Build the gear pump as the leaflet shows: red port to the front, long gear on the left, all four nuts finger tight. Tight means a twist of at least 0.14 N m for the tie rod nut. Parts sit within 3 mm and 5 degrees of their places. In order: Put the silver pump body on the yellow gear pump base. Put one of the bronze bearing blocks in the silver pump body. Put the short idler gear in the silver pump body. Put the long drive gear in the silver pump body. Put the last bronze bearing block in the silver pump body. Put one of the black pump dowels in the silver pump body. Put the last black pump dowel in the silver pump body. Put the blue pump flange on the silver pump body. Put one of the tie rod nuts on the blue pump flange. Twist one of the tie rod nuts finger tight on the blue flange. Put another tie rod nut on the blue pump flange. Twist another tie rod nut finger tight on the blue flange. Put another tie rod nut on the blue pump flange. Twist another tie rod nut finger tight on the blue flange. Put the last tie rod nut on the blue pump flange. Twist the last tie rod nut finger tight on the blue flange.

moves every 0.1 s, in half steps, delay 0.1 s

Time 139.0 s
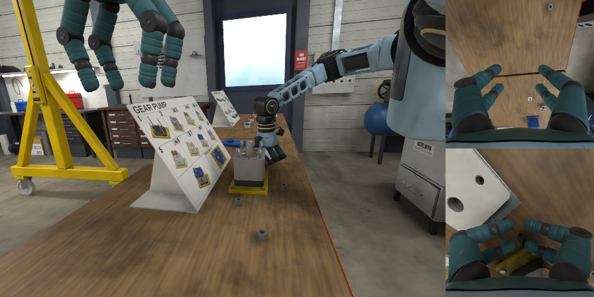C515 R540569439505600504560500420013t519485609i519515609m481515609r481485609e603484460 L475495313502600499595498469057t518537631i519464631m481463631r481537631e509471252

R504514501
R504514501
R503514500
R502514497
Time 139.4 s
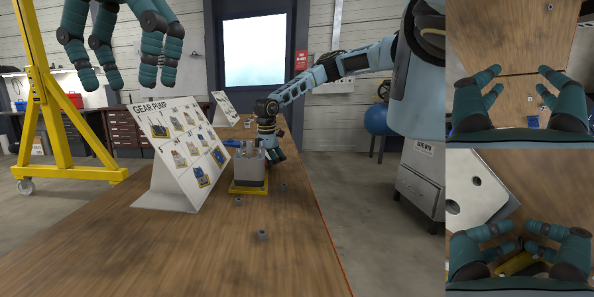C515 R540571439505600504560500420013t519485609i519515609m481515609r481485609e603485460 L475495313502600499595498469057t518537631i519464631m481463631r481537631e509471252

hold
hold
Rm500501501
Rr500499502
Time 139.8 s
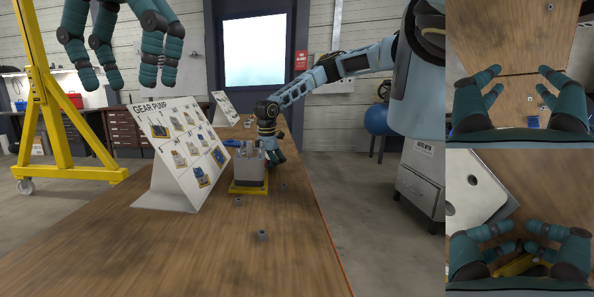C515 R540572439505600503560500420013t519485609i519515609m481514608r481486608e603485460 L475495313502600499595498469057t518537631i519464631m481463631r481537631e509471252

Rm500502502
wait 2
Rt500505499i500495500m500496501r500504501
hold
Rt500505500r500504501
Rt500505500i500495500m500496501r500504501
Rt500505500i500495500m500496501r500504501
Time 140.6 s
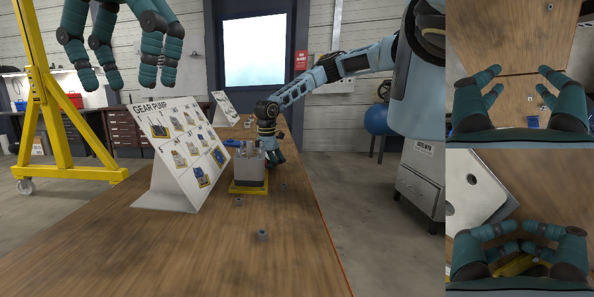C515 R540573438504600503560500420004t519490609i519510609m481510608r481490608e603485460 L475495313502600499595498469057t518537631i519464631m481463631r481537631e509471252

Rt500505500i500495500m500501501r500498501
Rt500499500i500500499m500500501r500500501
Rt500500499i500498498m500498499r500502499
Rt500501498i500497497m500497499r500504499
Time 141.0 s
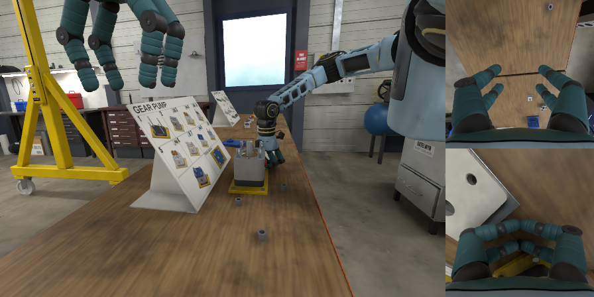C515 R540573438504600503560500420000t519493609i519507609m481509608r481490608e603485460 L475495313502600499595498469057t518537631i519464631m481463631r481537631e509471252

Ri500497498
Rm500497499r500503499
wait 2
R503498502
R503494502
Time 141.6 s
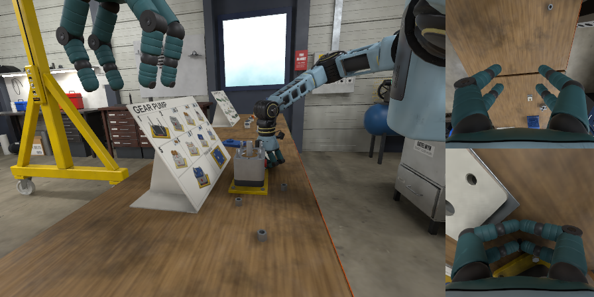C515 R540573438505600503560500420000t519493608i519506608m481509608r481491608e603485460 L475495313502600499595498469057t518537631i519464631m481463631r481537631e509471252

R503486502
R503480500
R503478500t500502499i500497498m500497499r500503499
R503476500
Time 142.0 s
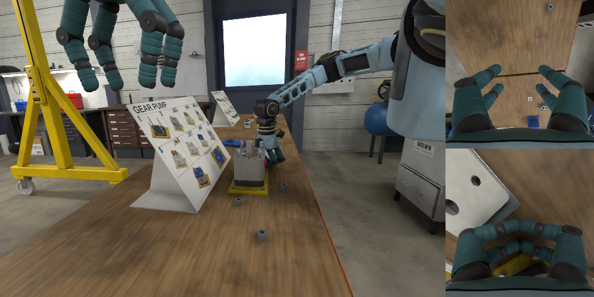C515 R540571439505600504560500420000t519493608i519506608m481507608r481492608e603485460 L475495313502600499595498469057t518537631i519464631m481463631r481537631e509471252

hold
hold
hold
hold
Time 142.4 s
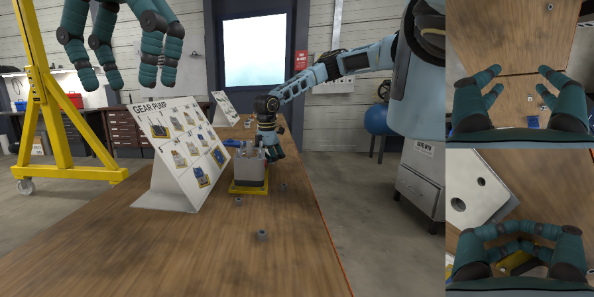C515 R540568439505600504560500420000t519494608i519506608m481507608r481492608e604483461 L475495313502600499595498469057t518537631i519464631m481463631r481537631e509471252

R502498501
R502498504500502500500 B499501501
R502498507 B498502502
R503498510 B496503502
R503498515 B495504503
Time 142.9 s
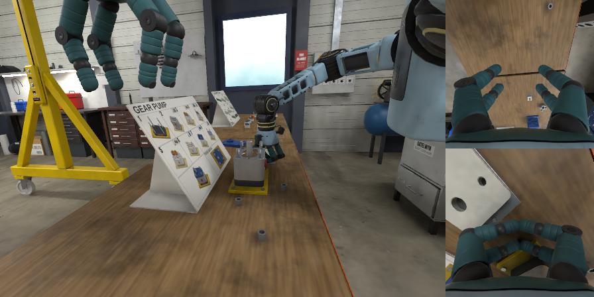C515 R540568439505600503560500420000t519494608i519506608m481507608r481492608e604483460 L475495312502600499595498469057t518537631i519464631m481463631r481537631e509471251

R504498521500502500500 B494505503
R505500524 B494505504
R504500528500502500500 B493506505
R503500532500502500500 B491507506
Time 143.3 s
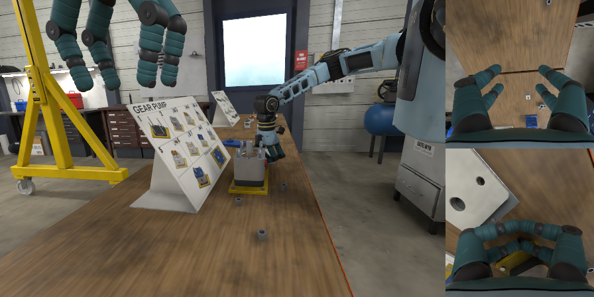C515 R540568438505600503560500420000t519494608i519506608m481507608r481492608e605483458 L477495307502600499595498470057t518537631i519464631m481463631r481537631e511472248

R505498536500504500500 B490508506
R506498538 B490509506
R507498540502504501500 B489510507
R504500544 B488510508
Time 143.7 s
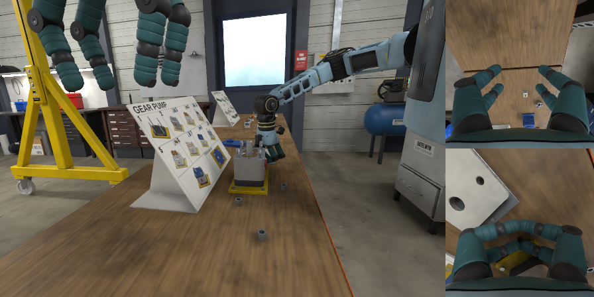C515 R540568438505600503560499420000t519494608i519506608m481507608r481492608e606484453 L479495300502600499596498472057t518537631i519464631m481463631r481537631e514472241

R505500546500504500500 B488510508
R505498549500504500500 B487510508
R506500552500504500500e502496501 B487511508
R507498550502504501500 B487511509
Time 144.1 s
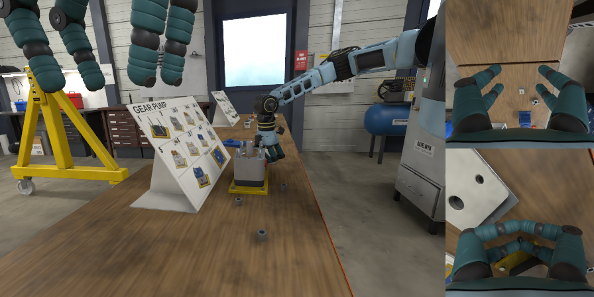C515 R540568438505600503560499420000t519494608i519506608m481507608r481492608e607484448 L481495291502600499597498474057t518537631i519464631m481463631r481537631e518472233

R507498550502504501500 B487511509
R504500551500504500500 B486511508
R506500552500504500500 B486511508
R507500550500504500500t500502499 B487511508
